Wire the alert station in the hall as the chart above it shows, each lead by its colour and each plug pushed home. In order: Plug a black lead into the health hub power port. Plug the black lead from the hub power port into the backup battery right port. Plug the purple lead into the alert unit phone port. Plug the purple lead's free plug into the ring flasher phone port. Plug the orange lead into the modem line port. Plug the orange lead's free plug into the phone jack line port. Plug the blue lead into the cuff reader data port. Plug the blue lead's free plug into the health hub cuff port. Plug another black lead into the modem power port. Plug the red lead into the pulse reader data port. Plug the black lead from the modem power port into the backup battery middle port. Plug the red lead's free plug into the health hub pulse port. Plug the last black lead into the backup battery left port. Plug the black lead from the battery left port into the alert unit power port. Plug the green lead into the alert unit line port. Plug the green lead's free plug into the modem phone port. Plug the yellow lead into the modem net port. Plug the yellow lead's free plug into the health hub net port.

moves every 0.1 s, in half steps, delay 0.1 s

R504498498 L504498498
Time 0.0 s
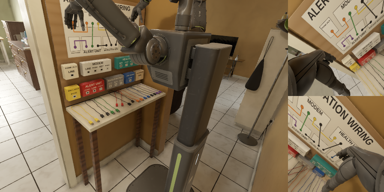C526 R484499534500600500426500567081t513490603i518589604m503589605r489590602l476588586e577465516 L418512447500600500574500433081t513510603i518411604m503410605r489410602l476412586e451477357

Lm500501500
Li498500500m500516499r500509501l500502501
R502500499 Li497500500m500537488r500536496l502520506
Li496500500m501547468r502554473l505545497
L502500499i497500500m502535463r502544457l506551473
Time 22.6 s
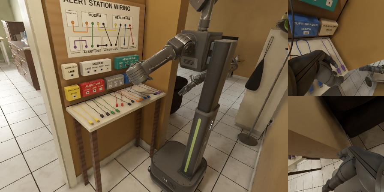C526 R599643572439533428462568563081t513490603i518589604m503589605r489590602l476588586e686567559 L518604536589544513533459415016t513481605i513441606m505464562r492466555l482467550e493563436

L535584519541560531500
L528588513535554528500
L522582510529548524500
L512568507523540520500
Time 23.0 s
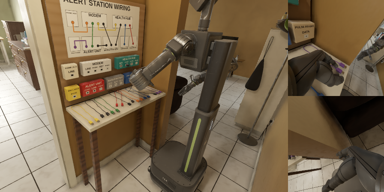C526 R599643572439533428462568563081t513490603i518589604m503589605r489590602l476588586e686567559 L524619539580560495502488401016t513481605i513441606m505464562r492466555l482467550e498575446

L506554504518532516500
L503532501511518510500
hold
L501502497502502504500
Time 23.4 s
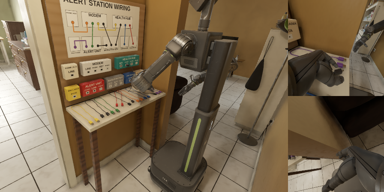C526 R599643573439533428462568563081t513490603i518589604m503589605r489590602l476588586e686567559 L526630540572568486482500402016t513481605i513441606m505464562r492466555l482467550e500580454

hold
hold
hold
hold
L510508511
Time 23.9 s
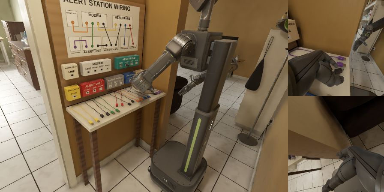C526 R599643572439533428462568563081t513490603i518589604m503589605r489590602l476588586e686567559 L526630540570570486481500402016t513481605i513441606m505464562r492466555l482467550e500580454

L520518519500498500500
L526524528
L526524528501496502500
L516526519
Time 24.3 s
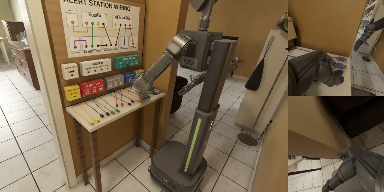C526 R599643572439533428462568563081t513490603i518589604m503589605r489590602l476588586e686567559 L529633544571569487481500402016t513481605i513441606m505464562r492466555l482467550e502582456

L506528508
L500524500
L499516498t500497500i500504500
L501508497t500495500i500506500
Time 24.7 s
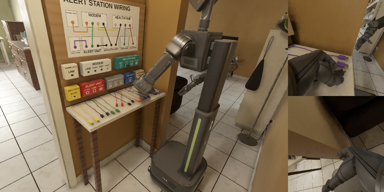C526 R599643573439533428462568563081t513490603i518589604m503589605r489590602l476588586e686567559 L530638546570570488483500402016t513481605i513441606m505464562r492466555l482467550e504585460

L504504498t500495500i500506500
Lt500495500i500506500
Lt500496500i501506500
L503500496t500496500i501506500
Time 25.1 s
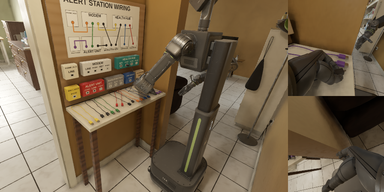C526 R599643573439533428462568563081t513490603i518589604m503589605r489590602l476588586e686567559 L530639546570570488483500402007t513475605i513448606m506464562r492466555l482467550e505585460

Lt500497499i501505499
L504498498t500490497i501511496m500500499r500500499l501500499
L504494498t502483493i503517492m500500497r500500497l501500498e491494500
L502484499t502480493i503519492
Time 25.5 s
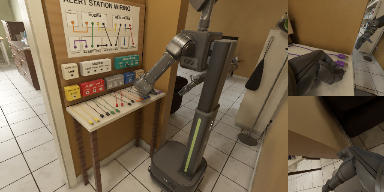C526 R599643573439533428462568563081t513490603i518589604m503589605r489590602l476588586e686567559 L531639546570570488483500402005t513474605i513451606m506464561r492466555l482467549e505585459

L499474498t502480493i503519492m500500497l501500498
L497464499m500500497r500500498l500500498
L499458498i500520491r500500498
L499468498m500500497r500500498l500500498
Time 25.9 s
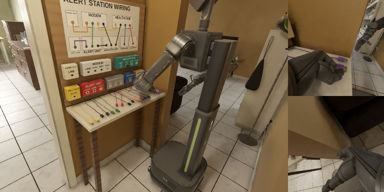C526 R599643573439533428462568563081t513490603i518589604m503589605r489590602l476588586e686567559 L531634546570570488483500402004t511473604i514451606m506464557r492466552l482467547e502583458

hold
Lm500500498r500500498l500499498
hold
Lm500499498r500499498l500499498
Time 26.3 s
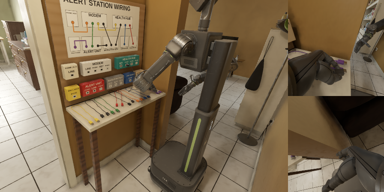C526 R599643573439533428462568563081t513490603i518589604m503589605r489590602l476588586e686567559 L531631546570570488483500402004t511473604i516451606m506464555r492466550l482466545e501582457

hold
hold
hold
L493478494492486493500i501519492r500499499l500499499
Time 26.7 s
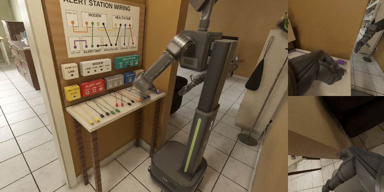C526 R599643573439533428462568563081t513490603i518589604m503589605r489590602l476588586e686567559 L531631546570570488483500402004t511473604i516451606m506463553r492466548l482466543e501582458

L481456489482470486500t504483494i501518492
L470432483474454477500t504483495i502517493
L462420480469444472500t503484495i503516494r499499499
L457414478465438468500
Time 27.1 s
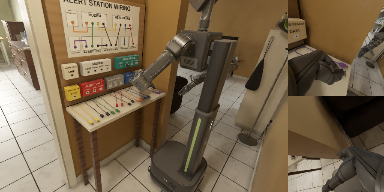C526 R599643573439533428462568563081t513490603i518589604m503589605r489590602l476588586e686567559 L527622544578562495502489401004t511474604i515451606m506463553r492465547l482465542e499579452

L451418476464436466500t503485495
L451438470462436465500i502516494
L450460464459434464500
L451478461459434464500
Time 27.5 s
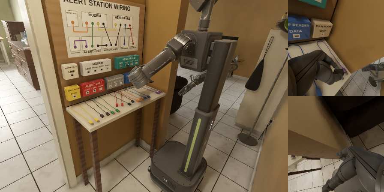C526 R599643572439533428462568563081t513490603i518589604m503589605r489590602l476588586e686567559 L519609540587546517535463414004t511473604i514450606m506463553r491464547l482465542e495569440

L452484459462434465500
L452488459463434464500
L451490457465432463500
L451490457467432462500
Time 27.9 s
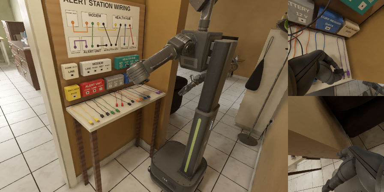C526 R599643572439533428462568563081t513490603i518589604m503589605r489590602l476588586e686567559 L510606533584533544554435446004t511473604i514450606m506463553r491464547l482465542e494558430

L453492456469430462500
L453496456470430463500
L453500456471430463500
L449504458473430462500
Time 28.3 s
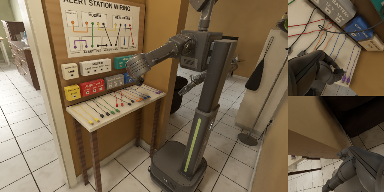C526 R599643572439533428462568563081t513490603i518589604m503589605r489590602l476588586e686567559 L500604526565526572551415485004t511473604i514450606m506463553r491464547l482465542e495547422

L446510461477428460500
L437524474481428460500
L428538492487428462500
L418546527499434470500
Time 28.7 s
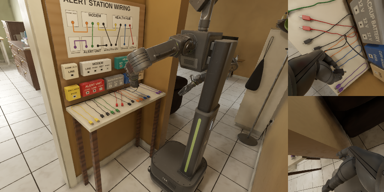C526 R599643572439533428462568563081t513490603i518589604m503589605r489590602l476588586e686567559 L488607521534524591527405515004t511473604i514450606m506463553r491464547l482465542e495541419

L412548557507442477500e496582544
L416546575511456486500e496590557
L427542576510470493500
L444538564504482500500
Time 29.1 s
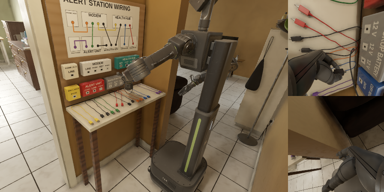C526 R599643572439533428462568563081t513490603i518589604m503589605r489590602l476588586e686567559 L472616530505518598508402517004t511473604i514450606m506463553r491464547l482465542e495553425

L459532550500490504500
L477520531
L492510515499498503500
hold
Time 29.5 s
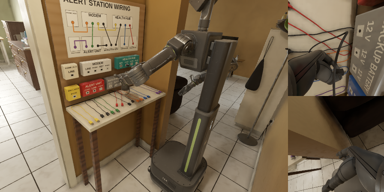C526 R599643572439533428462568563081t513490603i518589604m503589605r489590602l476588586e686567559 L465621539499517599508402517004t511473604i514450606m506463553r491464547l482465542e494564435

hold
L502498499
hold
hold
